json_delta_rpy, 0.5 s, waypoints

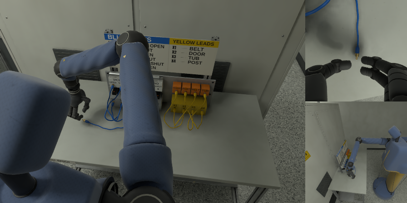R 741 265 61, 0 0 -100, -95 32 0, 22, tips 0 -23 159, 15 22 160, -15 22 160. Base. Camera -106 -270 1073, 70 10 -71, 14 -99 0

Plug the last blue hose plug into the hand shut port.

{"arm": {"position": {"x": -11.7, "y": -28.8, "z": -52.4}, "thumb": {"thumb_x": 0.0, "thumb_y": -0.5, "thumb_z": -0.1}, "index": {"index_x": 0.0, "index_y": -0.1, "index_z": 0.1}, "middle": {"middle_x": 0.0, "middle_y": -0.1, "middle_z": -0.1}}, "base": {"forward": 0.1, "left": 0.0, "turn_left": 0.0}}
